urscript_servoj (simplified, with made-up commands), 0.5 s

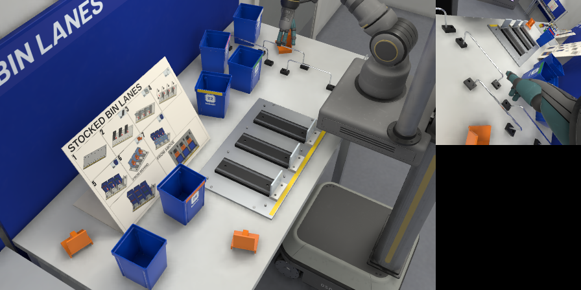R joints 5 54 -37 86 52 73 -155, 447 -179 94, 4 -23 -97, -7 97 -23, 0, tips 54 80 67, 20 68 88, 4 71 94. Torso joints 593. Base. Camera -125 1215 1159, 36 -57 -74, -85 -52 -1
servoj([0.0809, 0.9442, -0.6471, 1.4965, 0.9046, 1.2790, -2.6997])
rq_move(255)
set_thumb([0.054, 0.080, 0.067])
set_index([0.020, 0.068, 0.088])
set_middle([0.004, 0.071, 0.094])
set_torso([0.593])
set_base([0.000, 0.000, 0.0000])

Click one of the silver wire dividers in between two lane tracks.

servoj([0.1422, 1.1046, -0.6126, 1.4008, 0.9730, 1.2332, -2.7503])
